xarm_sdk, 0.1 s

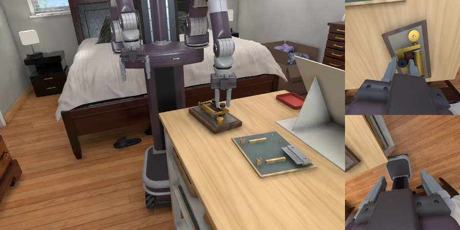R 336 -113 184, 0 0 -100, 0 -100 0, 94. L 468 234 81, 0 0 -100, -12 -99 0, 32. Base. Camera 1370 23 505, -89 0 -45, 4 100 -7
right.set_servo_cartesian([336.2, -113.3, 184.1, 180.0, 0.1, 0.0])
right.set_gripper_position(850)
left.set_servo_cartesian([468.5, 234.2, 81.4, 179.8, -0.1, -6.7])
left.set_gripper_position(292)
base.move(0.0, 0.0, 0.0)

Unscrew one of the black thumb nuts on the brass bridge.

right.set_servo_cartesian([336.1, -113.2, 184.1, 180.0, 0.1, 0.0])
left.set_servo_cartesian([468.8, 233.8, 81.5, 179.8, 0.0, -35.5])
base.move(0.0, 0.2, 0.0)
